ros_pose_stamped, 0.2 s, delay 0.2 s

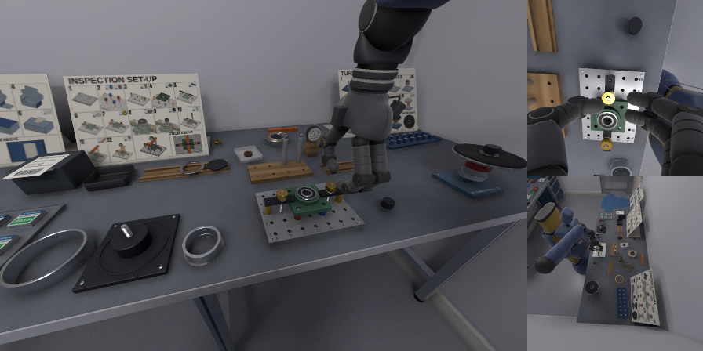R 443 -189 97, 3 1 -100, -99 -17 -3, 32, tips 0 -29 158, 15 27 160, -15 26 160. Base. Head -3 34. Camera 142 -10 317, 83 -4 -56, -5 -100 0
pose: {position: {x: 0.4434, y: -0.1890, z: 0.0966}, orientation: {x: -0.763, y: 0.646, z: -0.009, w: 0.014}}
gripper: {position: 0.0324}
thumb: {thumb_x: 0.0000, thumb_y: -0.0286, thumb_z: 0.1582}
index: {index_x: 0.0152, index_y: 0.0266, index_z: 0.1596}
middle: {middle_x: -0.0152, middle_y: 0.0260, middle_z: 0.1597}
base: {forward: 0.0000, left: 0.0000, turn_left: 0.000}
head: {pan: -0.053, tilt: 0.594}

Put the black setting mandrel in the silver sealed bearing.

pose: {position: {x: 0.4413, y: -0.2519, z: 0.0975}, orientation: {x: -0.764, y: 0.646, z: -0.006, w: 0.002}}
gripper: {position: 0.0328}
thumb: {thumb_x: 0.0000, thumb_y: -0.0286, thumb_z: 0.1592}
index: {index_x: 0.0152, index_y: 0.0266, index_z: 0.1606}
middle: {middle_x: -0.0152, middle_y: 0.0270, middle_z: 0.1597}
base: {forward: 0.0000, left: 0.0001, turn_left: 0.000}
